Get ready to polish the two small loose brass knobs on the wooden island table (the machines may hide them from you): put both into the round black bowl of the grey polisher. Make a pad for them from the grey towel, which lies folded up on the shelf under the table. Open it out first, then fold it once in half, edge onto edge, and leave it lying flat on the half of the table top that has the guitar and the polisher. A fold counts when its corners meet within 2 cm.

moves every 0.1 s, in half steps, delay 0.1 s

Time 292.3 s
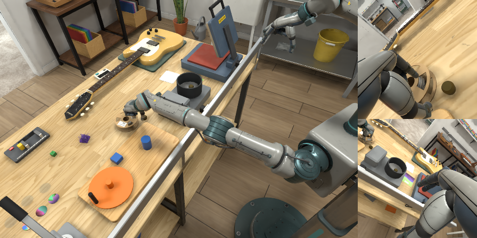C549 R587626451500600500424500564093t515490622i524603619m506605623r492532579l482532570e683619444 L437714448497600508582507443030t515487622i515420623m507464586r491469578l482468570e525661376

L540502526513484477500t500501500i500497500m500500501r500500501l500499501
L521502513507492487500
hold
Lr500500499
hold
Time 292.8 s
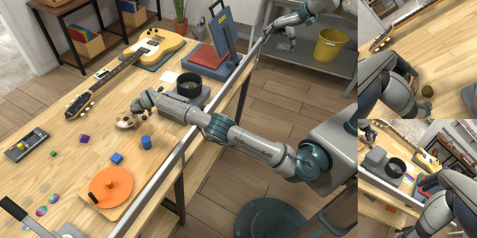C549 R587626451500600500424500564093t515490622i524603619m506605623r492532579l482532570e683619444 L444715453509598517587500451031t515487622i515417623m506464587r491469579l482467570e526658376

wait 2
Lt500502500i500498500
Lt500508501i500492499
Lt500512501i500485497
Lt500519500i500487497
Li500487496
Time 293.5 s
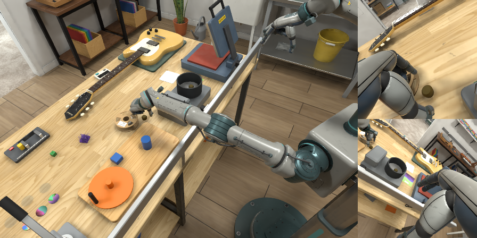C549 R587626451500600500424500564093t515490622i524603619m506605623r492532579l482532570e683619444 L444715453509598517587500451047t515497623i515406621m506464587r491469578l482467570e526658376

Lt500510499
hold
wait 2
Li501500500m500499503
Li504500500m499490516
Li506500501m498471531
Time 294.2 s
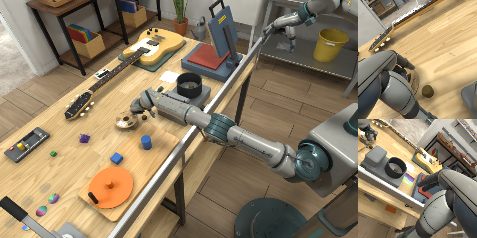C549 R587626451500600500424500564093t515490622i524603619m506605623r492532579l482532570e683619444 L444715453509598517587500451065t515510622i516396618m506464587r491469578l482467570e526658376

Li506500500m498449532
Li505500501m501446520
Lm502466506
Li501500500m502481499
Lm501490499
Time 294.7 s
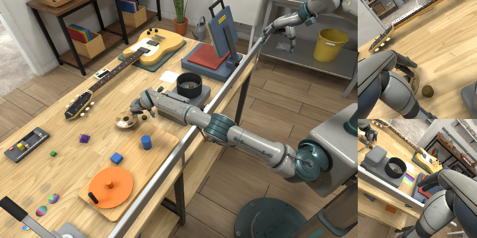C549 R587626451500600500424500564093t515490622i524603619m506605623r492532579l482532570e683619444 L444715453509598517587500451093t515510622i524397619m506403624r491469578l482467570e526658376

Lt500496500i500503501m501501499
L499502503497510504500t500495500i500504502m500504500
L498502505493520508500t500492500i500507502m500507500
L497502506491524512500t500489500i500510503m500512500
L498502508491526512500t500490500i500510503m500511500
